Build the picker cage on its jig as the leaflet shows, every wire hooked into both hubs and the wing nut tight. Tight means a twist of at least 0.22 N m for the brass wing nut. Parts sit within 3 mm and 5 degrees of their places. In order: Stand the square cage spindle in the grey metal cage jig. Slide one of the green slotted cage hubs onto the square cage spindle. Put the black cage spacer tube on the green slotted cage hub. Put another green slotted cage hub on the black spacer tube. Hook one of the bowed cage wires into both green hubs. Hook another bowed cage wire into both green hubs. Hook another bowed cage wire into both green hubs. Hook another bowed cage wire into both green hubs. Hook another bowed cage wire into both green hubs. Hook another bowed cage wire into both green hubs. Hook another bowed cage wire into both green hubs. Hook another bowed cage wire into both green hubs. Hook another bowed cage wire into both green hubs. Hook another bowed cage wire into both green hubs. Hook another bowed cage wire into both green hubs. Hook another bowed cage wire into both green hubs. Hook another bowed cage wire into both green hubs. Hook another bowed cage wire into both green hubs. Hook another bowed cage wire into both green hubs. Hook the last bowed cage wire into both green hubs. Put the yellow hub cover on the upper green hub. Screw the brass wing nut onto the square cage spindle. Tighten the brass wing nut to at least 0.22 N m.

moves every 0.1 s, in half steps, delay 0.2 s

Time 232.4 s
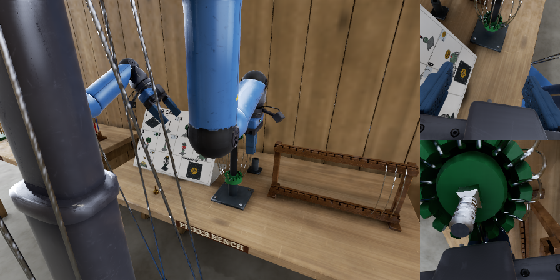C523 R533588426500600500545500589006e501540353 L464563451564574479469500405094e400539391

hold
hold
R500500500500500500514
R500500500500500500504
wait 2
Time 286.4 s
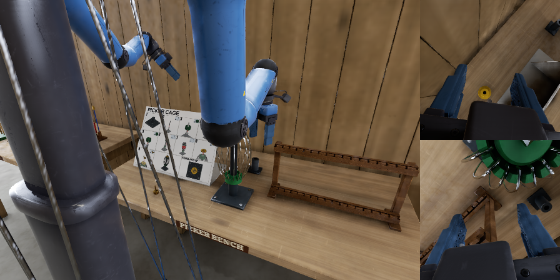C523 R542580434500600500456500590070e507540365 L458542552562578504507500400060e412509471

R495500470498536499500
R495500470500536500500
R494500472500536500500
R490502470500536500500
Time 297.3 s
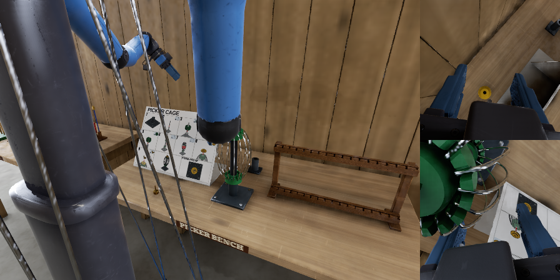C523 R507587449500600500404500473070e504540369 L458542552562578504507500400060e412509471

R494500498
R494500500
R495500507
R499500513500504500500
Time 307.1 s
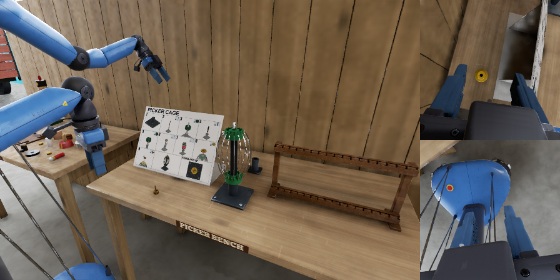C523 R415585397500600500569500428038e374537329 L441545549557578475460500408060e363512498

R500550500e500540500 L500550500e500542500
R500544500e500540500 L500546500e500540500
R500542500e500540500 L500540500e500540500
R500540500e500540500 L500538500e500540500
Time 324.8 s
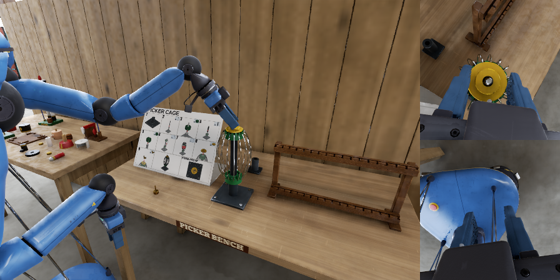C523 R415657397500600500569500428038e374609329 L519563433562578496494500400048e411552438

L436496513
L428498519
L424502523500498500500
L423508530501496498500
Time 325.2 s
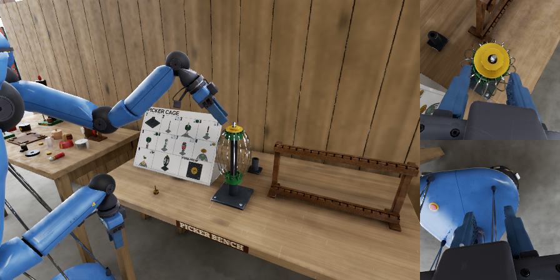C523 R415657397500600500569500428038e374609329 L509560435562578496494500400048e408561439

L425514537501494496500
L427516542500492494500
L430514545499490491500
L432514546501490492500
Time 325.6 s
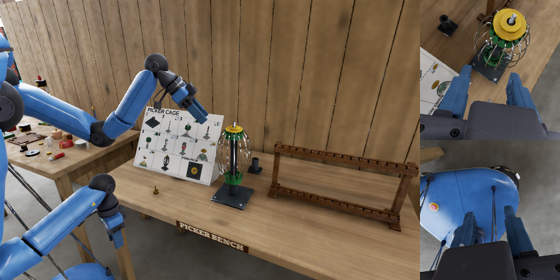C523 R415657397500600500569500428038e374609329 L492561441564577498497500400048e400575442

L429516547501490492500
L429516549501490492500
L429516547499490491500
L431516548500490489500
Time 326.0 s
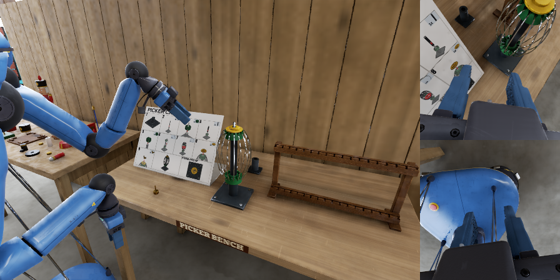C523 R415657397500600500569500428038e374609329 L476565451569572503504500400048e389587446

L434516547502490490500
L435516545501490492500
L441514541501490492500
L449510536500492494500
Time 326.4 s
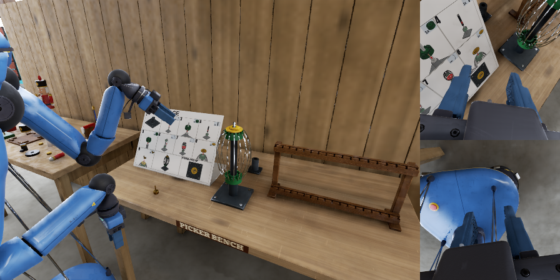C523 R415657397500600500569500428038e374609329 L461568461574566509511500401048e377598450

L460506529500494496500
L473506519500496496500
L485504511501498498500
hold
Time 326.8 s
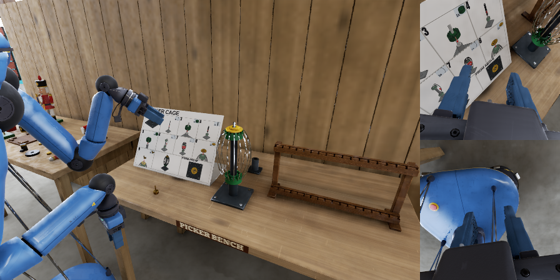C523 R415657397500600500569500428038e374609329 L449570469577562513517499402048e367604452

hold
hold
R500498500 L500498500
R500492500e500494500 L500492500e500494500
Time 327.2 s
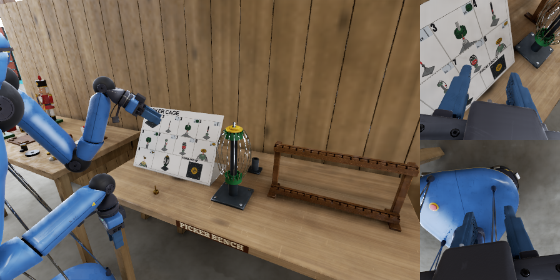C523 R415657397500600500569500428038e374609329 L447571471578561514518500402048e365605452

R500482500e500484500 L500484500e498484499
R500474500e500474500 L500476500e498476499
R500468500e500468500 L500468500e498468499
R500462500e500462500 L500460500e500462500
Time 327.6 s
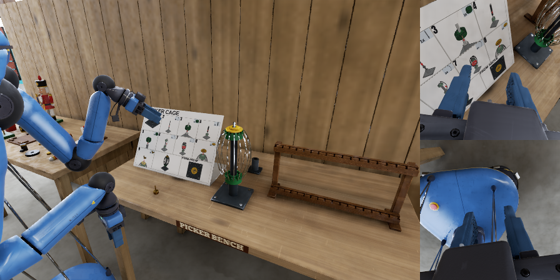C523 R415655397500600500569500428038e374607329 L447569471578561514518500402048e365603453

R500456500e500460500 L500454500e504458501
R500448500e502460501 L498448499e510456502
R500452500e500460500 L498454499e504458501
R498458499e500460500 L500458500e500460500
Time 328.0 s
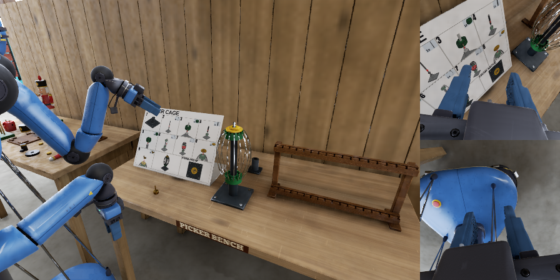C523 R415646397500600500569500428038e374599329 L447560471578561514518500402048e366595453

R498460499e500460500 L500460500e500460500
R500460500e500460500 L500458500e500460500
R500460500e500460500 L500458500e500460500
R500462500e500460500 L500460500e498460499
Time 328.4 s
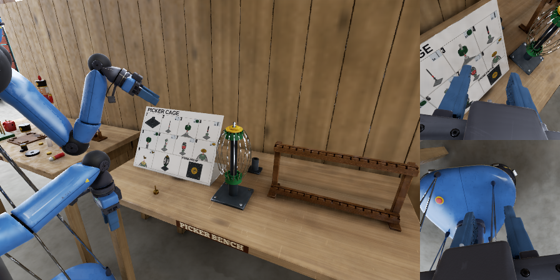C523 R415636397500600500569500428038e375590329 L447550471578561514518500402048e366585453

R500460500e500460500 L500460500e498460499
R500460500e500460500 L500462500e498460499
R500458500e500460500 L500460500e500460500
R500460500e500460500 L500460500e500460500
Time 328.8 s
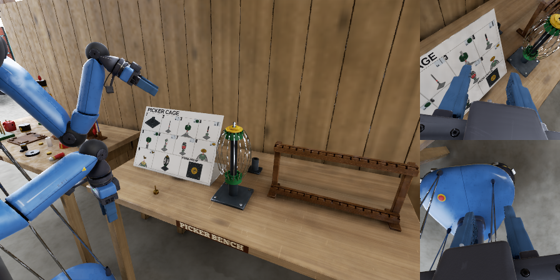C523 R415627397500600500569500428038e375581329 L447541471578561514518500402048e366576453

R500462500e500460500 L500460500e498460499
R500460500e500460500 L500460500e500460500
R498460499e500460500 L500460500e498462499
R498458499e500460500 L500458500e500460500
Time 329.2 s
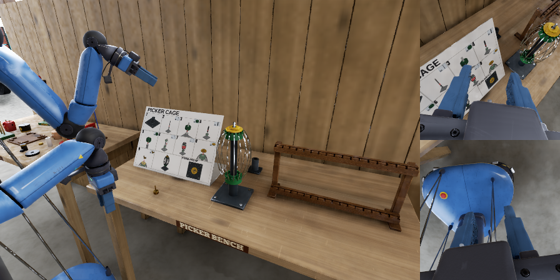C523 R415618397500600500569500428038e375572329 L447532471578561514518500402048e366567453

R500460500e500460500 L498460499e498460499
R500462500e500460500 L498460499e498462499
R500460500e500460500 L500460500e500462500
R500460500e500460500 L500460500e500460500
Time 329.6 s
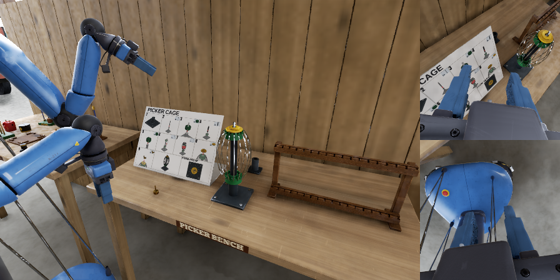C523 R415609397500600500569500428038e375563329 L447523471578561514518500402048e366558453

R500458500e500460500 L500458500e500460500
R500458500e500460500 L500458500e500460500
R500460500e500460500 L500460500e498460499
R500460500e500460500 L500460500e498460499
